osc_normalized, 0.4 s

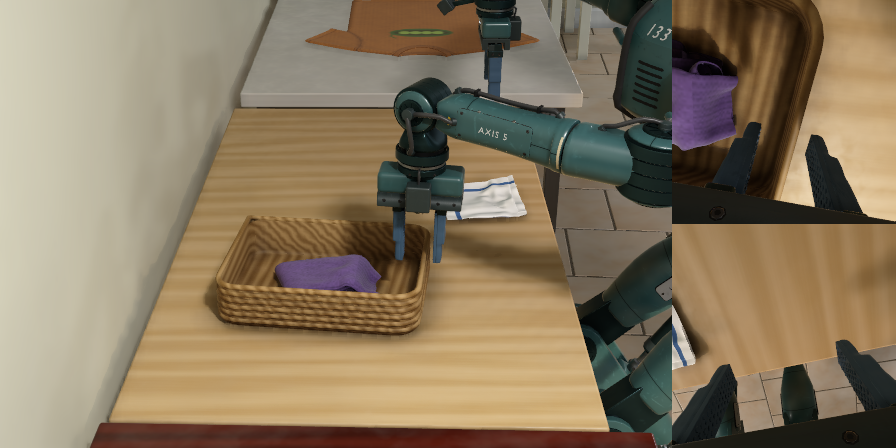R 348 -164 139, -1 0 -100, 0 -100 0, 86. L 482 361 74, 2 0 -100, -99 11 -2, 40. Base. Camera 507 1676 758, 6 -90 -44, -100 -6 -2

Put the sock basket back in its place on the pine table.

[0.000, 0.000, 0.000, 0.000, 0.000, 0.000, -0.57, 0.003, -0.003, -0.134, -0.011, 0.016, 0.000, 0.28, 0.000, 0.000, 0.000]
